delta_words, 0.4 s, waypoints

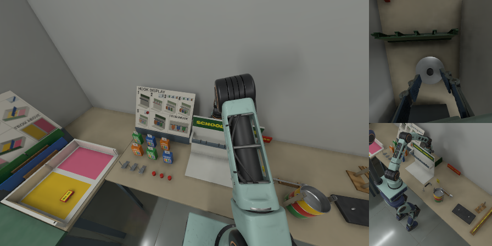R 197 661 564, 0 100 0, -5 0 -100, 56. Base. Camera 739, 0 69 73, 100 0 0

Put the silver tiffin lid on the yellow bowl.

R left 4 down 40 away 2 ccw 1 close 13 B500500500
